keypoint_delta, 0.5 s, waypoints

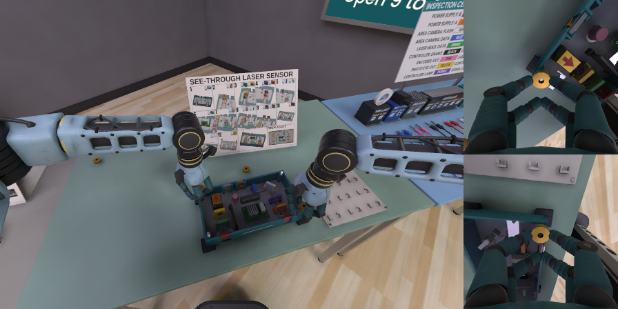R 187 475 237, -8 100 -4, 36 -1 -93, 21, tips 19 -19 130, 19 19 131, -19 6 126, -19 -6 126. L -109 474 289, -6 100 -7, 79 0 -62, 21, tips 18 19 130, 19 -18 130, -19 -5 126, -19 7 126. Base. Head 0 47. Camera 550, 0 73 68, 100 0 0

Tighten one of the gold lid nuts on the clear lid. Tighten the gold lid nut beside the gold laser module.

R503500510543499500470499547t500515495i500477490m500492497r500508497 L498501509451499527538499524t500485495i500522491m500509497r500492497 B500500500 E500500
